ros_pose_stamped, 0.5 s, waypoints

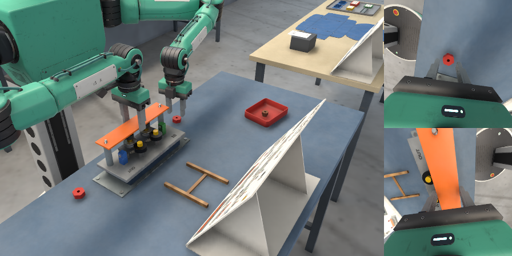R 456 -36 134, 1 0 -100, -100 -1 -1, 55. L 432 196 47, 1 0 -100, 98 19 1, 42. Base. Camera 1102 -624 713, -48 66 -57, 81 59 -1
right_pose: {position: {x: 0.4557, y: -0.0360, z: 0.1342}, orientation: {x: -0.710, y: 0.704, z: -0.002, w: 0.004}}
right_gripper: {position: 0.0554}
left_pose: {position: {x: 0.4323, y: 0.1960, z: 0.0473}, orientation: {x: 0.638, y: 0.770, z: 0.002, w: 0.002}}
left_gripper: {position: 0.0423}
base: {forward: 0.0000, left: 0.0000, turn_left: 0.000}

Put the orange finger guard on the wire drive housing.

right_pose: {position: {x: 0.4559, y: -0.0354, z: 0.1281}, orientation: {x: -0.710, y: 0.704, z: -0.002, w: 0.004}}
right_gripper: {position: 0.0439}
left_pose: {position: {x: 0.4326, y: 0.1960, z: 0.0471}, orientation: {x: 0.638, y: 0.770, z: 0.002, w: 0.002}}
base: {forward: -0.0002, left: 0.0001, turn_left: 0.000}
